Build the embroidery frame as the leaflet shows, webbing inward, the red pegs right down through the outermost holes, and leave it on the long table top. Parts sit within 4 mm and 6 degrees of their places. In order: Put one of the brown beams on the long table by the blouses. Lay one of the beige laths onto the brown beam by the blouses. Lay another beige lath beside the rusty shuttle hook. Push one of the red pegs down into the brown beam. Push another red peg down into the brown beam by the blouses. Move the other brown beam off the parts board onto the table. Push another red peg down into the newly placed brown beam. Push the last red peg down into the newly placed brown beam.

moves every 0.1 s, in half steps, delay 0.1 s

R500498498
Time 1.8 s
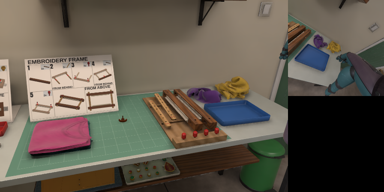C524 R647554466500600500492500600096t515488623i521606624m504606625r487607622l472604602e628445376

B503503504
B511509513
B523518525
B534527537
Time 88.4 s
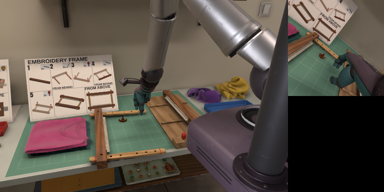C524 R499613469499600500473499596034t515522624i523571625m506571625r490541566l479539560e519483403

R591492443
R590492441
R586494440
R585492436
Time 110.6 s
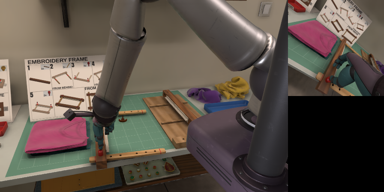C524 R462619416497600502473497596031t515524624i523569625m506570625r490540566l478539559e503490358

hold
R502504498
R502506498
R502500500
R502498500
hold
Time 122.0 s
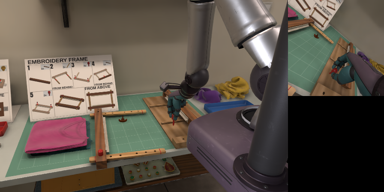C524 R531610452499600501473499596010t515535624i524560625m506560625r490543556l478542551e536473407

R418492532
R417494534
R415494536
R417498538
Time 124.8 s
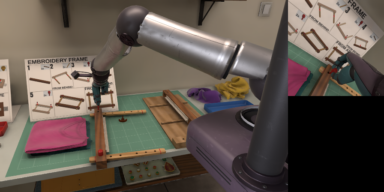C524 R447614490499600501473499596010t515535624i524560625m506560625r490543556l478542551e496517398

hold
R500498500
R500498500502500500500
R500500502t501515495
R500500502504500501500
R500500502504500501500
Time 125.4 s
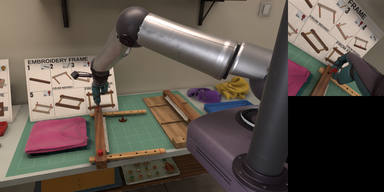C524 R446614490499600502473498596010t515535624i524560625m506560625r490543556l478542551e496518397

R500500502506500501500
hold
R502500500505500503500
R500502498
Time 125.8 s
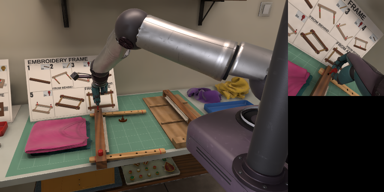C524 R446614491499600504473496596010t515535624i524560625m506560625r490543556l478542551e495519397

hold
R500502498502500500500
R500502500
R500504500
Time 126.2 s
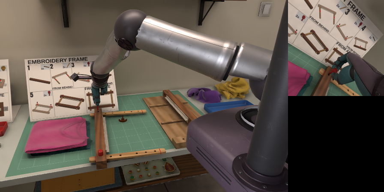C524 R445615491498600506473494596010t515535624i524560625m506560625r490543556l478542551e495519396

R502504498
R504504499
R504504499
R502504498
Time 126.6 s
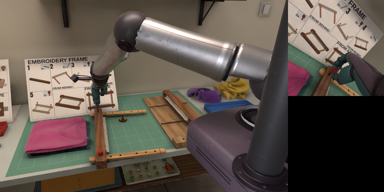C524 R445616491498600506473494596010t515535624i524560625m506560625r490543556l478542551e495520396

R502504500
R502506498
R502508498
hold
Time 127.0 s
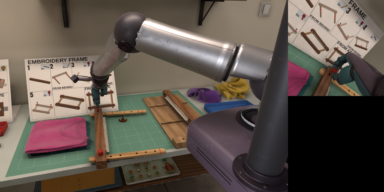C524 R445616491498600506473493596010t515535624i524560625m506560625r490543556l478542551e494521396

R502498498
hold
hold
hold
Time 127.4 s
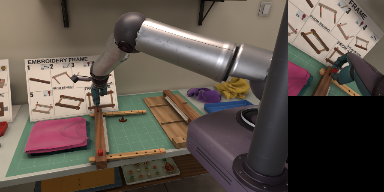C524 R445616491498600506473494596009t515535624i524560625m506560624r490543556l478542551e494521396

hold
hold
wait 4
R504498499
hold
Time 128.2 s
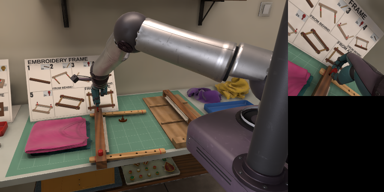C524 R445616491498600506473494596010t515535624i524560625m506560625r490543556l478542551e494521396

R505498497
R505500497
R505502497
hold
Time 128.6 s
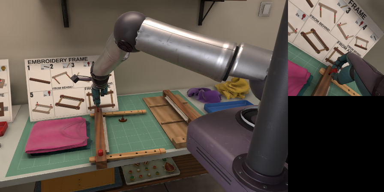C524 R446616491498600506473494596010t515535624i524560625m506560625r490543556l478542551e494520396

hold
R504504499
R505504497
R505506497
hold
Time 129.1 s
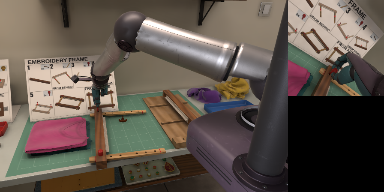C524 R446616491498600506473493596009t515535624i524559625m506560624r490543556l478542551e494520396

R504508499
R504510499
hold
R504498499500500500500
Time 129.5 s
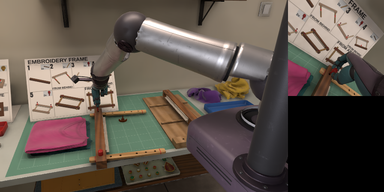C524 R446617491498600506473493596009t515535624i524559625m506560624r490543556l478542551e494520396

hold
hold
hold
hold
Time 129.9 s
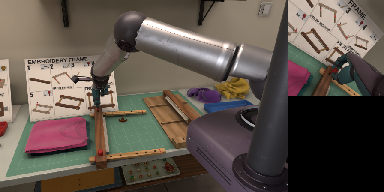C524 R446616491498600506473493596009t515535624i524559625m506560624r490543556l478542551e494520396

hold
R504498499
R504496499
hold
R504494499
R502494498
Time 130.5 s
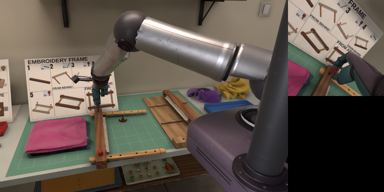C524 R446616490498600506473493596009t515535624i524559625m506560624r490543556l478542551e494520395

R502494498
R503496496
hold
hold
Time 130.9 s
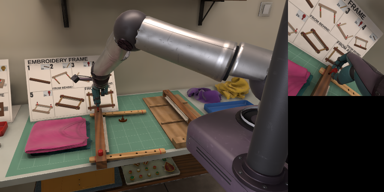C524 R446616490498600506473493596009t515535624i524559625m506560624r490543556l478542551e495519395

Rt503515495i498491497
hold
hold
hold
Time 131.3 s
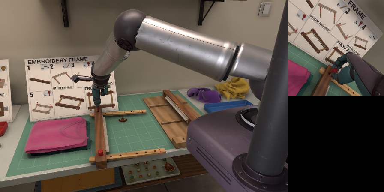C524 R446616490498600506473493596009t515535624i524560625m506560624r490543556l478542551e495519395

R502498498
R500500498
hold
R502502498
R502504498
R504506499
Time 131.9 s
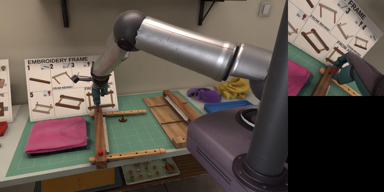C524 R446616490498600506473493596009t515535624i524560625m506560624r490543556l478542551e494520395

R502506498
R502504498
R502504498
hold
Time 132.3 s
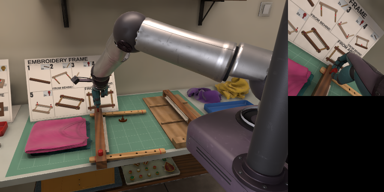C524 R446617490498600506473493596009t515535624i524560625m506560624r490543556l478542551e494520395

R502504498
hold
R502504500
R504504501
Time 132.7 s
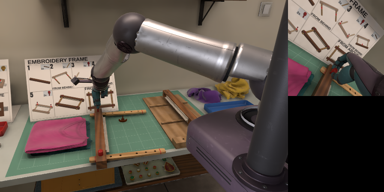C524 R446618490498600506473493596009t515535624i524560625m506560624r490543556l478542551e494521395

R504504501
R504504501
R504504499
R504506499
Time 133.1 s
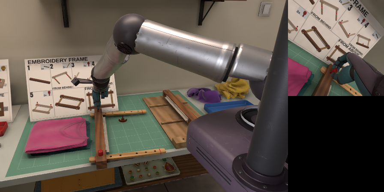C524 R446619490498600506473493596009t515535624i524560625m506560624r490543556l478542551e494522396

R502506498
hold
R502502500
R502502498
